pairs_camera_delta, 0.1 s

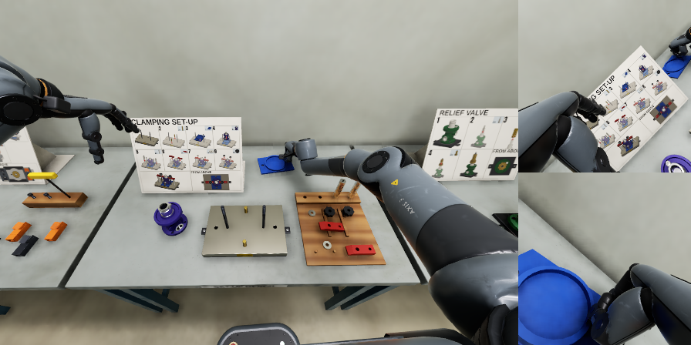R 141 -67 919, -2 55 84, -11 -83 54, 0, tips 34 48 87, 22 32 116, 6 44 75, -13 40 67. L -347 -74 463, 0 68 73, -16 72 -68, 96, tips 17 13 122, 29 -106 123, 6 -107 125, -18 -107 121. Base. Head -4 47. Camera 633, 0 -68 -73

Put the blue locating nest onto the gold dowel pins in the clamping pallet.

R: position x=+1 y=+3 z=+3 rotation rx=+0.1 ry=+0.1 rz=+0.0 thumb thumb_x=-9 thumb_y=-2 thumb_z=-5 index index_x=+1 index_y=+10 index_z=+5 middle middle_x=+0 middle_y=-1 middle_z=+0 ring ring_x=+0 ring_y=-1 ring_z=+1 | L: position x=+0 y=+0 z=+0 thumb thumb_x=+0 thumb_y=+0 thumb_z=+0 index index_x=+0 index_y=+0 index_z=+0 middle middle_x=+0 middle_y=+0 middle_z=+0 | base forward=+0 left=+0 turn_left=+0.0 | head pan=-0.1 tilt=+0.0
